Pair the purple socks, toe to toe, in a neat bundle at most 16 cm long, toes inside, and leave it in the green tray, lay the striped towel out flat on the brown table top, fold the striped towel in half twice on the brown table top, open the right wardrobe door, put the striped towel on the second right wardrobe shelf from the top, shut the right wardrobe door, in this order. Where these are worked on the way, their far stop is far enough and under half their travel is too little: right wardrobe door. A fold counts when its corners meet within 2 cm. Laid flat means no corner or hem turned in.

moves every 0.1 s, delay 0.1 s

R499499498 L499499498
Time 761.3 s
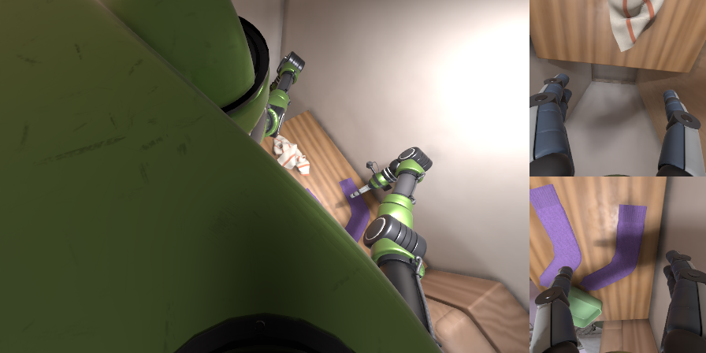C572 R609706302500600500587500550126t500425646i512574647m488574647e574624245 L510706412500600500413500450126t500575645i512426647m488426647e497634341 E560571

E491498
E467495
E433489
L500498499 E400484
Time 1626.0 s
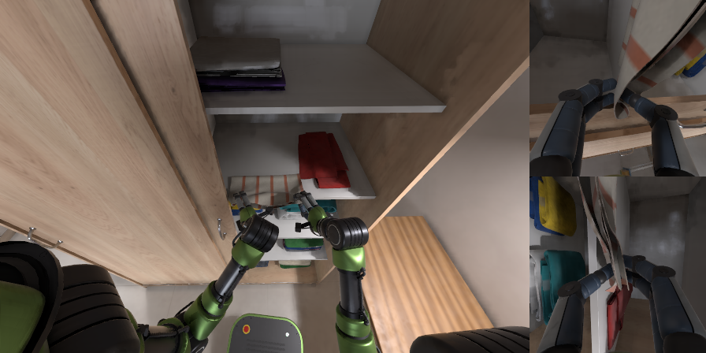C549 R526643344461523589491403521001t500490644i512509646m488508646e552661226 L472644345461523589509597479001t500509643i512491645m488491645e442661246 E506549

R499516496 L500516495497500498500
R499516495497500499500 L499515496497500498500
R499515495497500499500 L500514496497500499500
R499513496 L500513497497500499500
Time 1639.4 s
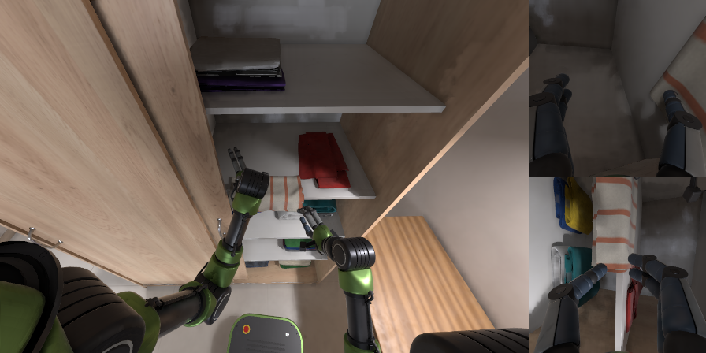C549 R530652332462529588488404527029t500476646i512523647m488523647e552658210 L468633374462526589510597476126t500575645i512426646m488426646e455656270 E506549

hold
Lt500504499
hold
hold
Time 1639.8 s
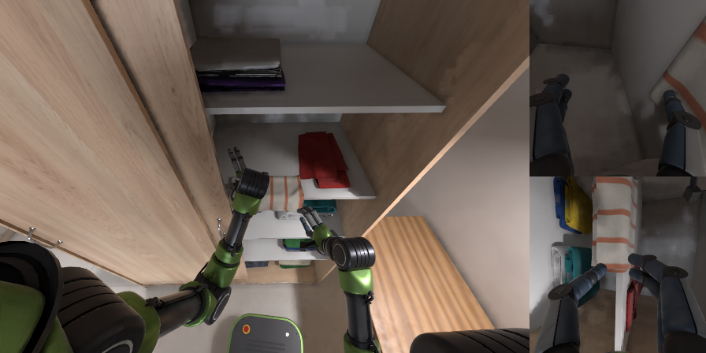C549 R530652332462529588488404527029t500476646i512523647m488523647e552658210 L468633374462526589510597476126t500575645i512426646m488426646e455656270 E506549

hold
hold
hold
hold
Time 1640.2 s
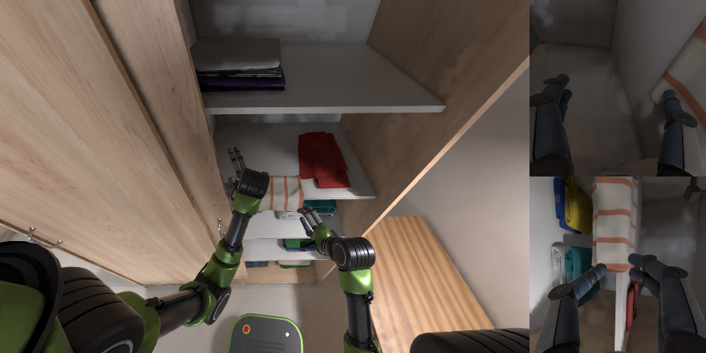C549 R530652332462529588488404527029t500476646i512523647m488523647e552658211 L468633374462526589510597476126t500575646i512426646m488426646e455656270 E506549

hold
hold
hold
Lt500503497
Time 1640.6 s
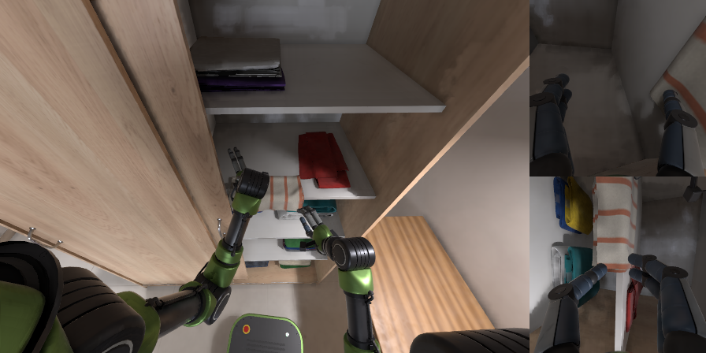C549 R530652332462529588488404527029t500476646i512523647m488523647e552658211 L468633374462526589510597476126t500575646i512426646m488426646e455656270 E506549

hold
hold
hold
hold
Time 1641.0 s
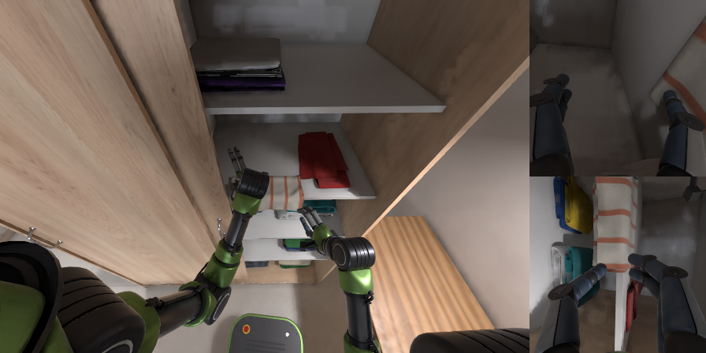C549 R530652332462529588488404527029t500476646i512523647m488523647e552658210 L468634374462526589510597476126t500575644i512426646m488426646e455656270 E506549

Lt500504499
hold
hold
Lt500503499
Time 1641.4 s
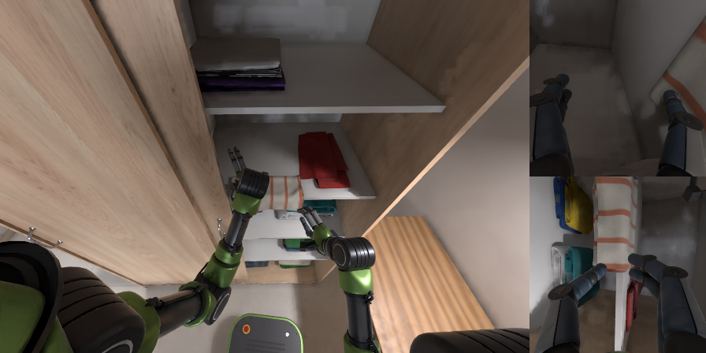C549 R530652332462529588488404527029t500476646i512523647m488523647e552658210 L468634374462526589510597476126t500575645i512426646m488426646e455656270 E506549

hold
hold
hold
hold
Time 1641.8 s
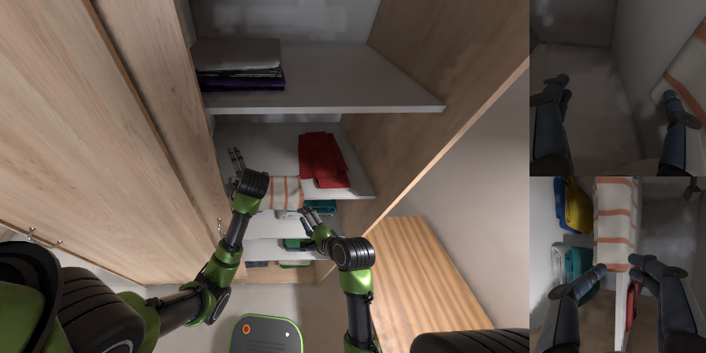C549 R530652332462529588488404527029t500476646i512523647m488523647e552658210 L468634374462526589510597476126t500575645i512426646m488426646e455656270 E506549

hold
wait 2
R499489501504500502500t500496500i500504500m500504500 Lt500504499
R498479504508500503500
R498470506511500505500t500488500i500512500m500511500
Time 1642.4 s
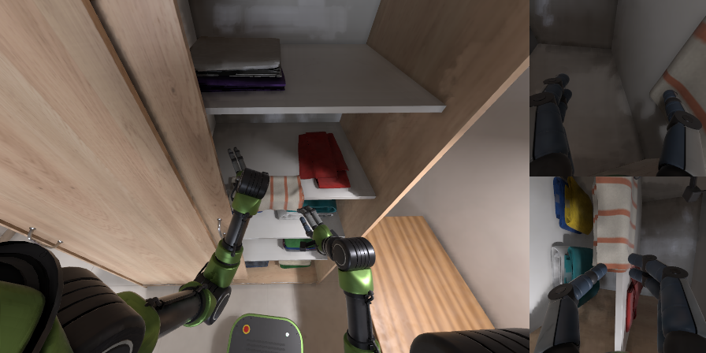C549 R530652332462528588489404526031t500475646i512523647m488524647e552658210 L468634374462526589510597476126t500575645i512426646m488426646e455656270 E506549

R498465508512500505500t500497500i500503500m500503500
R497463516509500504500t500491500i500510500m500509500
R495463524t500497500i500503500m500503500
R493462532t500489500i500511500m500511500
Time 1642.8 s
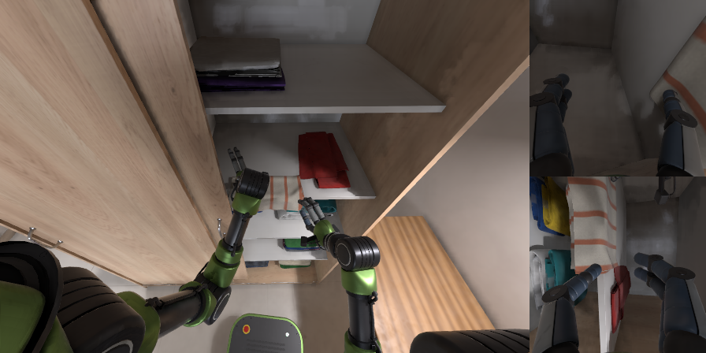C549 R529642335461516590493401515046t500468646i512531647m488531647e551658213 L468633374462526589510597476126t500575646i512426646m488426646e455656271 E506549

R491464536t500497500i500503500m500503500
R489471543499500499500t500490500i500510500m500510500
R487479549498500499500t500497500i500504500m500504500
R486485554497500498500t500489500i500511500m500511500
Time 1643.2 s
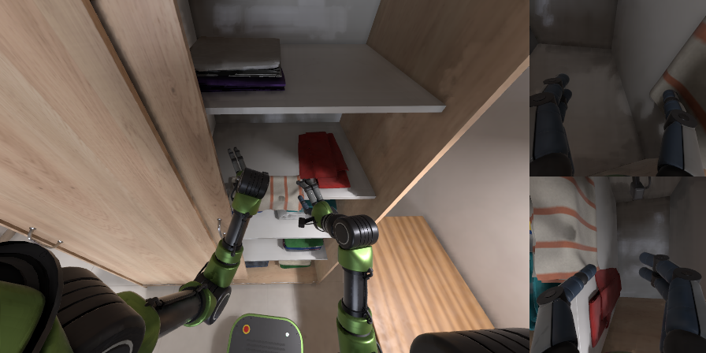C549 R527631346461515591494401513061t500460646i512538647m488538647e551661232 L468633374462526589510597476126t500575646i512426646m488426646e455656270 E506549

R487488555496500498500t500484500i500517500m500517500
R489495550496500498500t500477500i500524500m500521500
R492502544496500498500t500477500i500521500m500523500 Lt500503497
R494509539495500498500
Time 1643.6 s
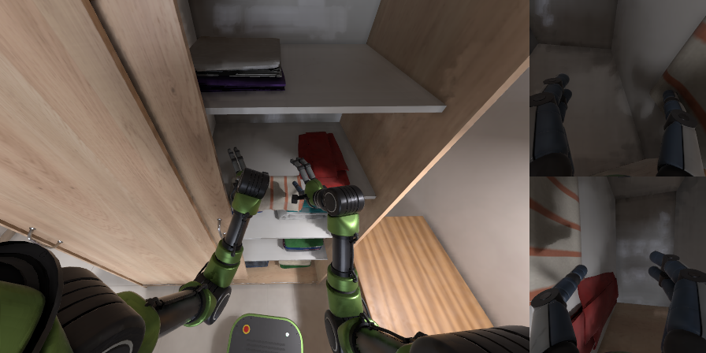C549 R523627363461519590492402517096t500443646i512556648m488555647e549659253 L468633374462526589510597476126t500575646i512426646m488426646e455656270 E506549

R495511534496500498500t500490499i500510499m500511499
R497508524m500505499
R498504513498501499500
hold
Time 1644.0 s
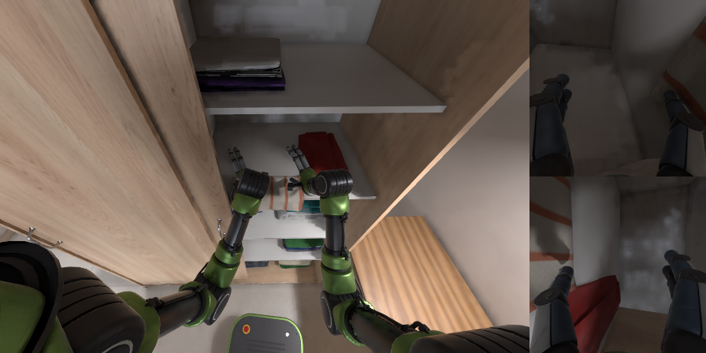C549 R521630374461523589490403521126t500426646i512573647m488573647e548656263 L468634374462526589510597476126t500575644i512426646m488426646e455656270 E506549

Rm500501500 Lt500504499
R500500499500500500500
hold
Lt500503499
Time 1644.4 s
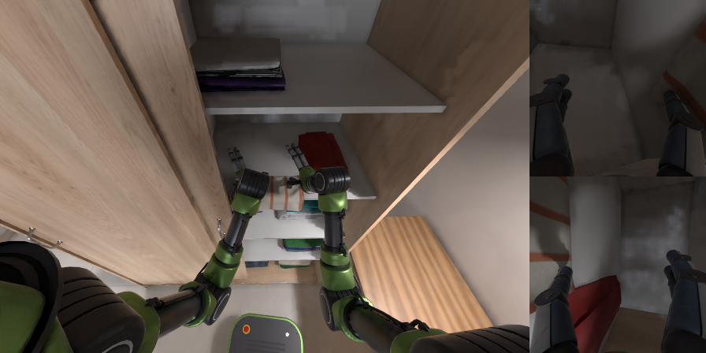C549 R521631376462524589490403522126t500425645i512574647m488574646e548656264 L468633374462526589510597476126t500575645i512426646m488426646e455656270 E506549

Lt500503499
R499500498
R499502497 Lt500503499
R499504497499500500500
R500506496
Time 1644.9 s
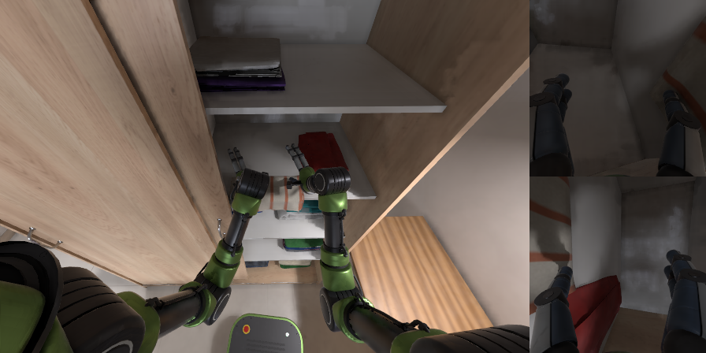C549 R521631375462524589490403522126t500425645i512574647m488574646e548656264 L468634374462526589510597476126t500575645i512426646m488426646e455656270 E506549

R501507497
R501507497499500499500
R501506497
R500505497
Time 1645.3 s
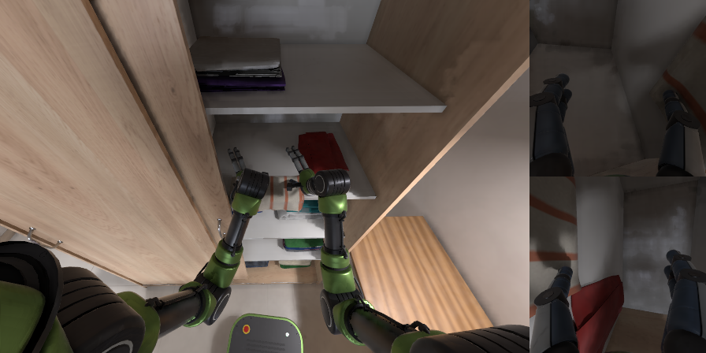C549 R522633375462526589490403523126t500425645i512574647m488574646e548656263 L468634374462526589510597476126t500575646i512426646m488426646e455656270 E506549

R500504497
R500504497
R500504498
R500499499t500496499
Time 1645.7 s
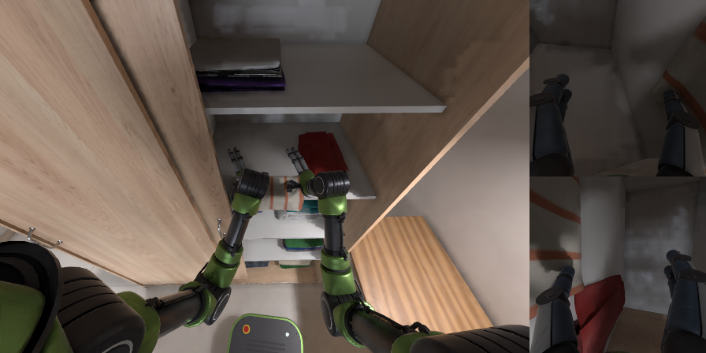C549 R522635374462526589489403524126t500428647i512574647m488574646e548657262 L468634374462526589510597476126t500575646i512426646m488426646e455656270 E506549

Rt500495498
Rt500494497
Rt500494497
Lt500504499
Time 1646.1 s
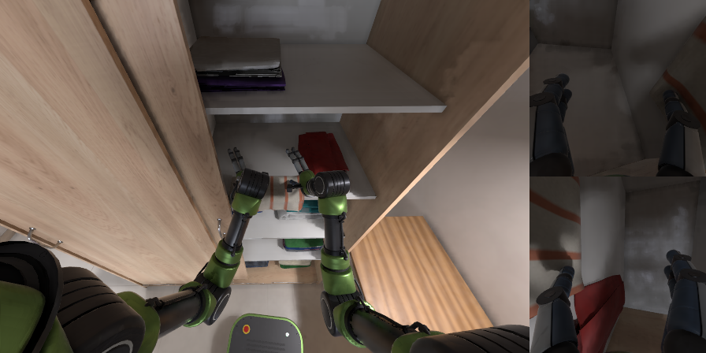C549 R522634374462526589489403524126t500427646i512574647m488574646e548657262 L468634374462526589510597476126t500575646i512426646m488426646e455656270 E506549

Rt500494498
hold
R499501501t500494497 L499500501
R498501504t500494497 L499500504
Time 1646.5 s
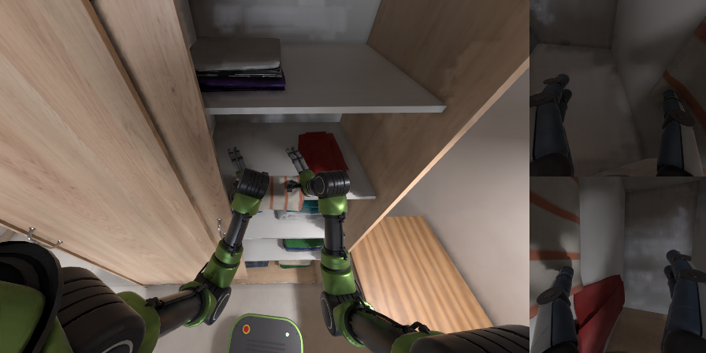C549 R522634374462526589489403523126t500426646i512574647m488574646e548657262 L468633374462526589510597476126t500575646i512426646m488426646e455656270 E506549

R498501507 L498500506t500504497
R497501509t500494497 L498501508t500503497
R497501511 L498501510
R497501511 L497501510
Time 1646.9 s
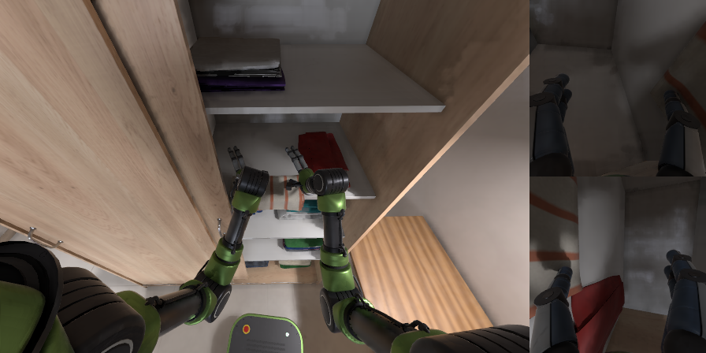C549 R521634377462526589489403524126t500425645i512574647m488574646e548656264 L468633376462526589510596476126t500576645i512426646m488426646e455656272 E506549

R497501511t500495498 L497500510t500502499
R497501511 L497501509
R497501510 L497500509
R497501510 L498500508
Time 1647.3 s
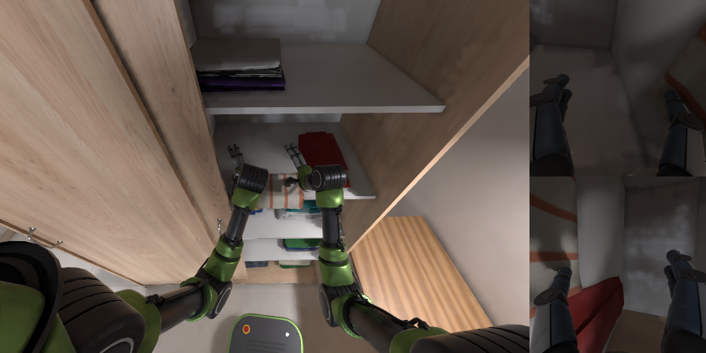C549 R521634380462526589489404524126t500424645i512574647m488574646e547655267 L468634379462526589510596476126t500576645i512426646m488426646e456655273 E506549

R497501510 L498500509
R497501510 L498501508t500502500
Rt500497499 L498501507t500501500
R498501504
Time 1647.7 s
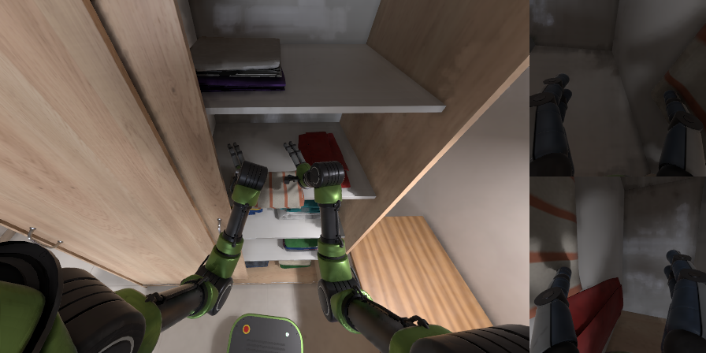C549 R520634383462526589489404524126t500424645i512574647m488574646e547654269 L467633381462526589510596476126t500576645i512426646m488426646e456655275 E506549

hold
hold
R499501500
Rt500498499
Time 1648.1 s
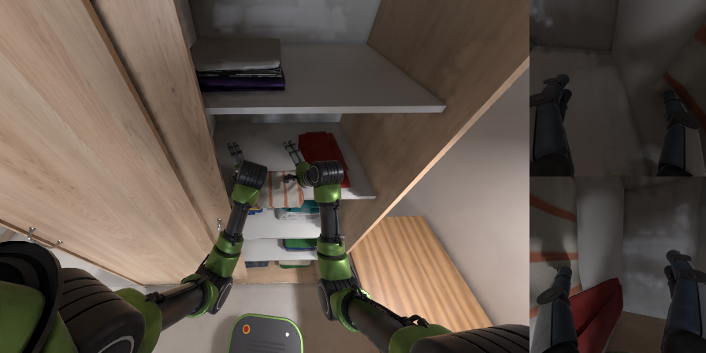C549 R520634383462526589489404524126t500424645i512574647m488574646e547654270 L467634382462526589510596476126t500575646i512426646m488426646e456655276 E506549

hold
hold
hold
Lt500503499
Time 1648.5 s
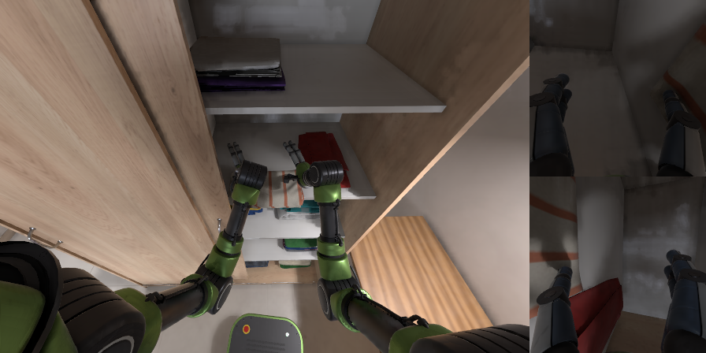C549 R520634383462526589489404524126t500424646i512574647m488574646e547654270 L467634382462526589510596476126t500575646i512426646m488426646e456655275 E506549

Rt500498498
hold
hold
R499501502 L499500502
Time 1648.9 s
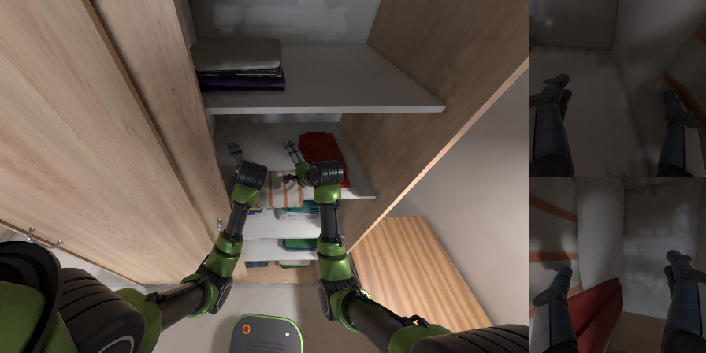C549 R520634383462526589489404524126t500425645i512574647m488574646e547654269 L467634382462526589510596476126t500575646i512426646m488426646e456655275 E506549

R498501505 L498500505
R497500508 L497500508
R497500510t500497500 L497500510
R497501510 L497501511
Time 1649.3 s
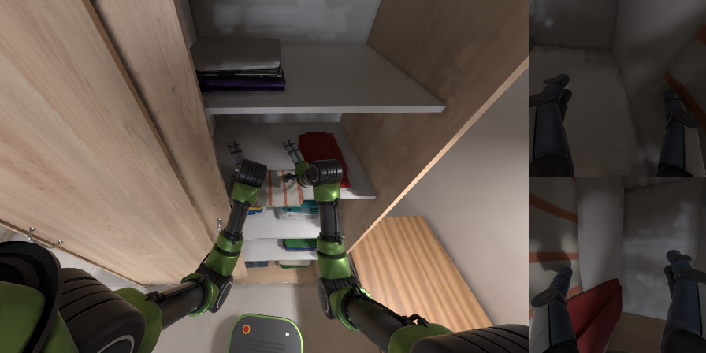C549 R520634385462526589489404524126t500425645i512574647m488574646e547653270 L467633384462526589510596476126t500575646i512426646m488426646e456654276 E506549

R497501510 L498501511
R497501510t500498499 L498501510
R497501510 L497500510
R497501510 L497501511
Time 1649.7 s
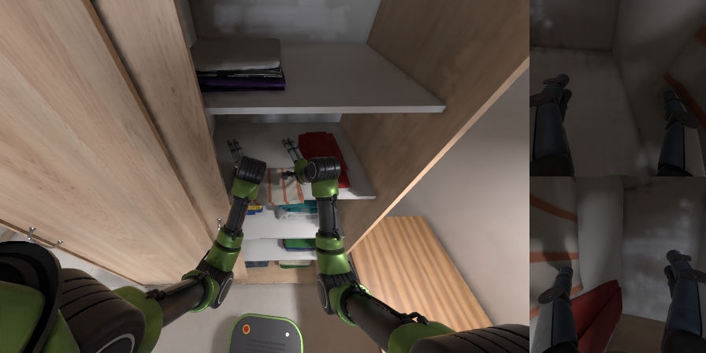C549 R519634388462526589489404524126t500425646i512574647m488574646e546652273 L466634387462526589510596476126t500575646i512426646m488426646e456654279 E506549

R497500510 L497500511
R497501510 L497500511
R497501510t500497498 L497501510
R497501510 L497501510
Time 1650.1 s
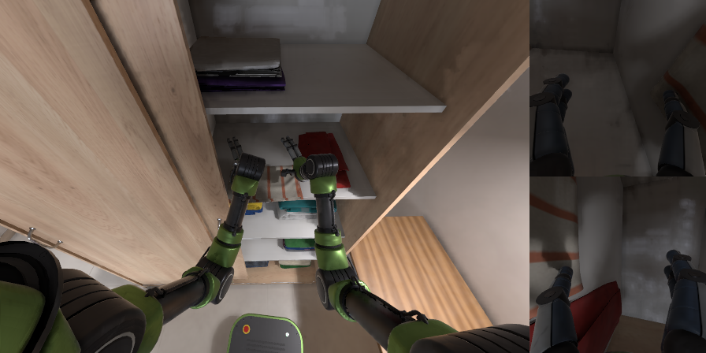C549 R518634391462526589489404524126t500425646i512574647m488574646e546651275 L466633390462526589510596476126t500575646i512426646m488426646e457653280 E506549

R498500509t500496498 L497500510
R498500507 L498500508
hold
hold
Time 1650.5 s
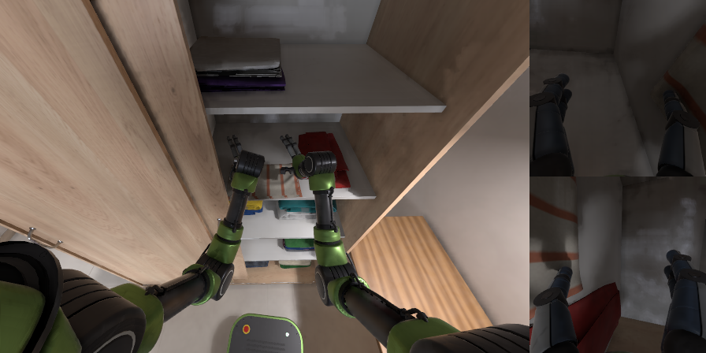C549 R518634394462526589489403524126t500425645i512574647m488574646e546650277 L465634393462526589510596476126t500575646i512426646m488426646e457652283 E506549

hold
Lt500503498
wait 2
R499501502 L499501502
R499500505 L499501504
R499500507 L499501507
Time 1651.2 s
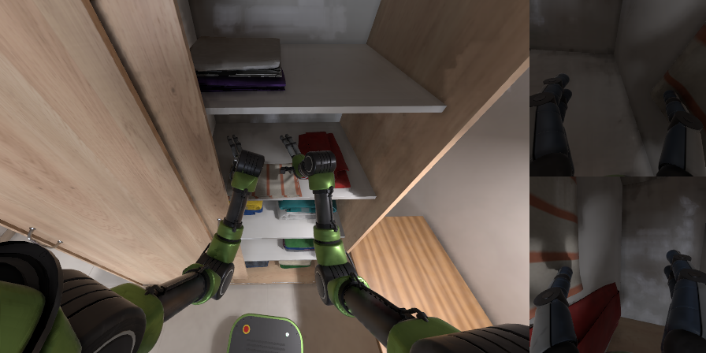C549 R518634394462526589489404524126t500425645i512574647m488574646e546650278 L465634393462526589510597476126t500575645i512426646m488426646e457652283 E506549

R499501508 L499501508
R499501509t500497499 L499501509t500502499
R499501509 L498500509
R499501509 L498500509
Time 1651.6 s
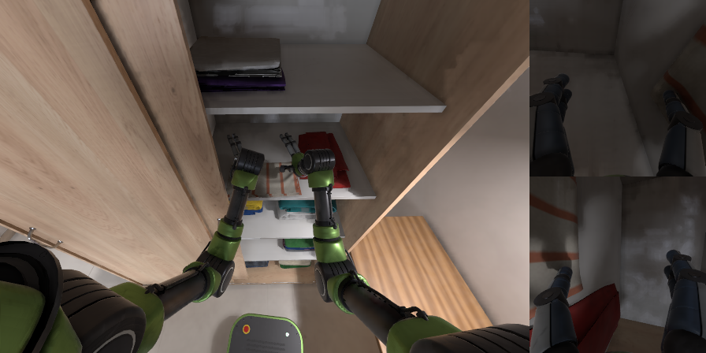C549 R517634397462526589489404524126t500425645i512574647m488574646e545649279 L465634396462526589510596476126t500575645i512426646m488426646e457651284 E506549

R499501508 L498500509t500503499
R499500508 L499501508
R499500508 L499501508
R499501506
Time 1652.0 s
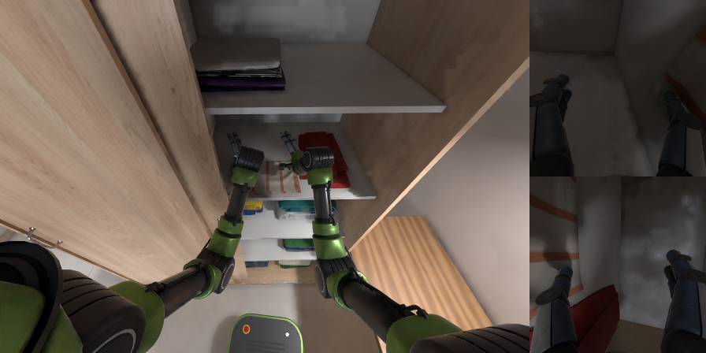C549 R517634399462526589489404524126t500425646i512574647m488574646e545648281 L465634398462526589510596476126t500575645i512426646m488426646e457650286 E506549

R499501504 Lt500503499
hold
hold
hold
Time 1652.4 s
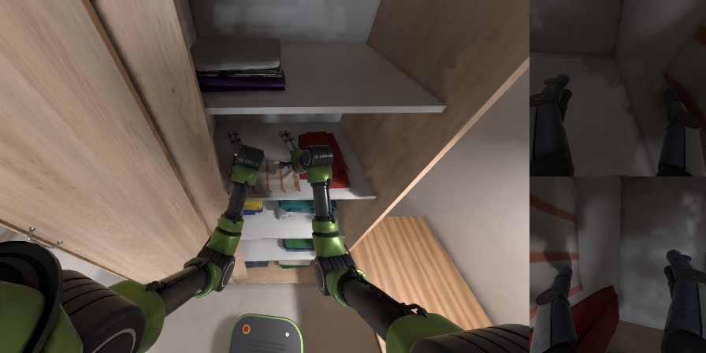C549 R517634401462526589489404524126t500425645i512574647m488574646e545647283 L465634400462526589510596476126t500575646i512426646m488426646e457649287 E506549

R500499500 L499499500t500504499
R500498500501500501500 L499497500501500500500
R500495499t500498499 L499494499502500501500
R499493498502499501500 L499492498
R500490497502499501500 L500490497503499501500
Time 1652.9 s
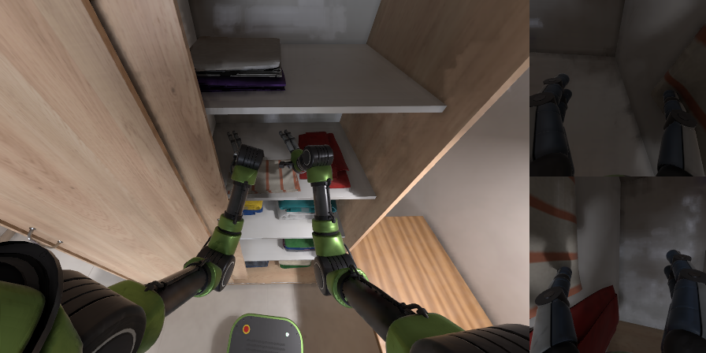C549 R517633401462526589490403524126t500424645i512574647m488574646e545647282 L465633400462526589510597476126t500576646i512426646m488426646e458649287 E506549

R500489495503500501500t500501500 L501488496503499501500t500500499
R501488493503500502500t500502501 L502488493503499501500t500498500
R502489488 L503489489503500501500
R503489480503500501500 L505491479503500501500t500498500
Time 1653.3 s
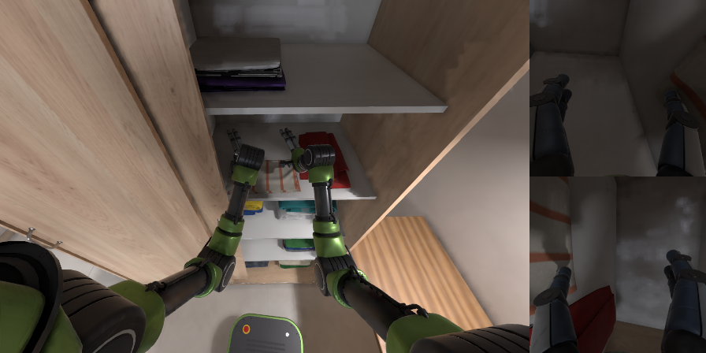C549 R517631400461523589491403521126t500424645i512574647m488574646e545647281 L465630398461523589509597479126t500577645i512426646m488426646e458649286 E506549

R504491469503500501500 L507492467503500502500t500499500
R505491457503500501500 L507493455503500502500
R506492448503500501500t500501500i500499500m500499500 L507493447503500501500t500499500
R507493444503500501500 L506495444503500501500
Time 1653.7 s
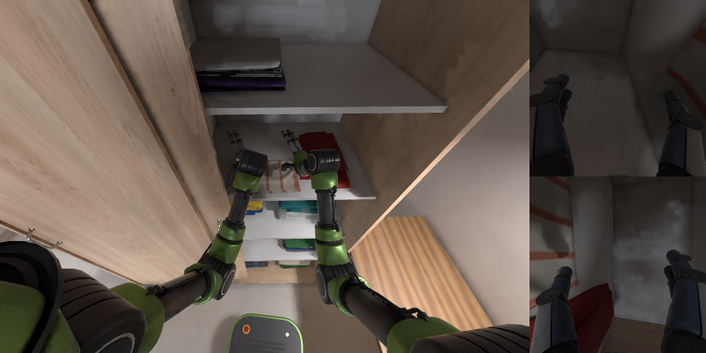C549 R518628392461520590492402519126t500425646i512574647m488574646e546650276 L467628390461520590508598482126t500575645i512426646m488426646e458652281 E506549

R507496444503500501500t500504500i500496500m500496500 L506497445t500496500i500504500m500504500
R507498448503500502500t500503501i500498501m500497501 L505499448503500501500t500495502i500504501m500504501
R508500451t500503500i500497500m500497500 L505500451503499501500t500496500i500503500m500503500
R507502453502500501500t500504500i500496500m500495500 L505501453503499502500t500499500
